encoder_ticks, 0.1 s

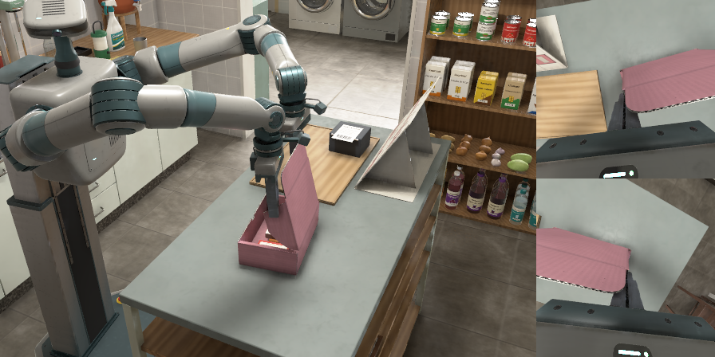R joints 121 18 -126 87 -62 69 46, 676 -116 190, 7 -2 -100, 14 -99 3, 2. L joints 109 25 -104 88 -77 84 55, 670 117 188, 7 2 -100, -11 -99 -3, 2. Torso joints 714. Base. Camera 1033 -1204 992, -28 81 -52, 95 31 -1
3429,2258,614,3036,1347,2828,2574,2,3283,2328,866,3052,1167,3003,2674,2,714,0,0,2048

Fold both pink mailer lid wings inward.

3448,2278,606,3125,1286,2748,2805,0,3294,2354,854,3143,1115,2935,2896,0,714,0,0,2048
